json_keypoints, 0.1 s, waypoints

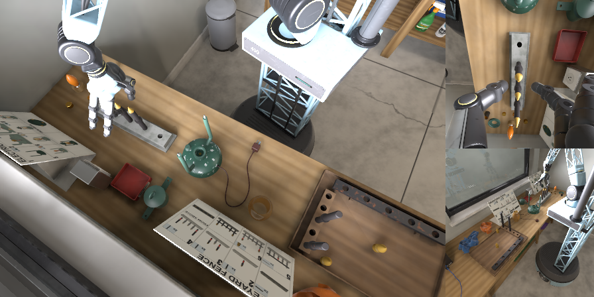R 611 -289 245, 2 0 -100, 97 22 2, 46, tips 0 -36 176, 30 123 159, 0 34 178, -30 125 157. Base. Camera 681 312 974, -22 -28 -93, -68 73 -6
{"arm": {"points": [609.0, -289.4, 365.1, 578.8, -296.4, 244.6, 643.1, -281.6, 245.7], "thumb": [0.0, -35.8, 175.7], "index": [30.3, 122.8, 158.8], "middle": [0.0, 33.5, 178.2], "ring": [-30.3, 124.7, 156.9]}, "base": [0.0, 0.0, 0.000]}

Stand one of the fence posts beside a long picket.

{"arm": {"points": [603.2, -268.2, 384.8, 572.7, -275.1, 264.3, 637.1, -260.2, 265.3], "thumb": [0.0, -36.2, 175.7], "index": [30.3, 125.4, 156.8], "middle": [0.0, 33.4, 178.0], "ring": [-30.3, 124.7, 157.0]}, "base": [0.0, 0.0, 0.001]}
